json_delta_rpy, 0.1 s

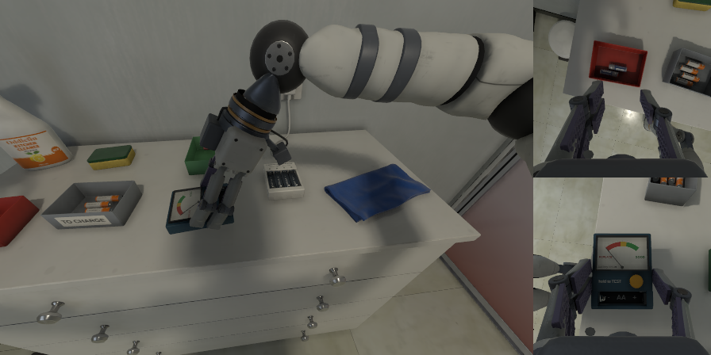R 383 63 90, -5 51 -86, 99 11 1, 79. L 382 485 180, 25 7 -97, 26 -97 0, 49. Camera 148 -10 328, 76 -9 -65, -12 -99 0

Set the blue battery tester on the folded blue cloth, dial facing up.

{"right": {"position": {"x": 4.1, "y": -22.7, "z": -0.7}, "rotation": {"roll": 0.1, "pitch": 0.1, "yaw": 0.8}, "grip": 0.57}}
